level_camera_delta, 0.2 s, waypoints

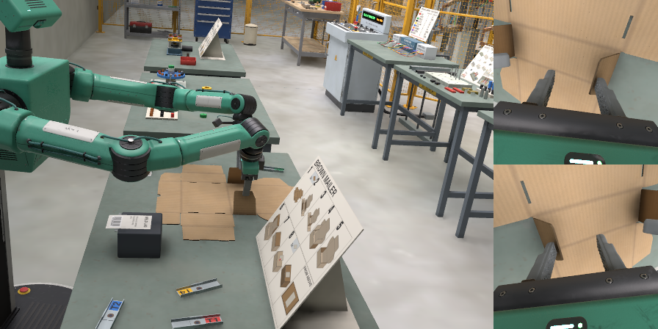R 53 673 1553, -4 94 35, -10 -35 93, 60. L 37 672 1706, 4 94 -35, -10 35 93, 60. Base. Camera 760, 3 36 93, 100 -8 0

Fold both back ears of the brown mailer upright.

R498515511512500500480 L501516488488500498480 B500500500
